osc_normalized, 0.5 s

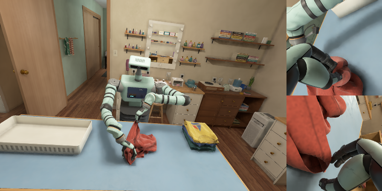R 720 -61 843, 34 -4 -94, 10 100 0, 34, tips 13 17 104, 18 63 105, 3 64 105. L 462 6 931, 2 -3 -100, -70 72 -3, 0, tips 12 -39 102, 17 -48 105, 4 -45 104. Base. Camera 1281 -91 1514, -91 12 -41, 8 99 11

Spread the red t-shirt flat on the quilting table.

[-0.004, 0.000, -0.161, 0.000, 0.000, 0.000, 0.09, -0.007, -0.022, 0.008, 0.000, 0.016, -0.001, 0.000, 0.005, 0.007, 0.000, 0.000, 0.000, 0.000, 0.000, 0.000, 1.00, 0.000, 0.000, 0.000, 0.000, 0.000, 0.000, 0.000, 0.000, 0.000, 0.000, 0.000, 0.000]
